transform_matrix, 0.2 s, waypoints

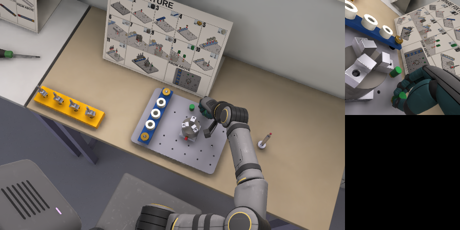R 461 26 40, 0 0 -100, 60 80 0, 6, tips 10 29 103, 19 42 102, 6 53 106. Base. Camera 9 -63 1126, 34 16 -93, 44 -90 1
matrix: -0.797 0.603 -0.001 0.461 0.603 0.797 0.005 0.026 0.004 0.003 -1.000 0.040; gripper: 0.006; thumb: 0.010 0.029 0.103; index: 0.019 0.042 0.102; middle: 0.006 0.053 0.106
base: 0.000 0.000 0.000

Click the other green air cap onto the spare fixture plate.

matrix: -0.797 0.604 0.000 0.465 0.604 0.797 0.002 0.024 0.001 0.002 -1.000 0.037; gripper: 0.008; thumb: 0.010 0.028 0.103; index: 0.019 0.044 0.102; middle: 0.007 0.054 0.106
